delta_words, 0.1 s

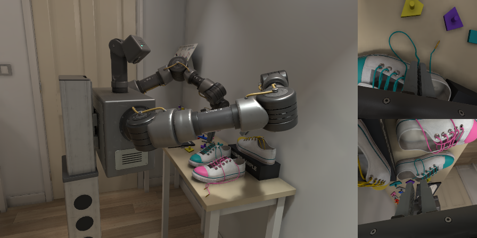R 300 293 951, -32 81 49, -84 0 -54, 12. L 181 401 1153, -14 97 22, 84 0 54, 3. Base. Camera 507, 1 25 97, 100 -4 0

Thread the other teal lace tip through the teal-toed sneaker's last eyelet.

R right 0 L right 4 down 2 near 5 tipaway 0 open 3 B500500500
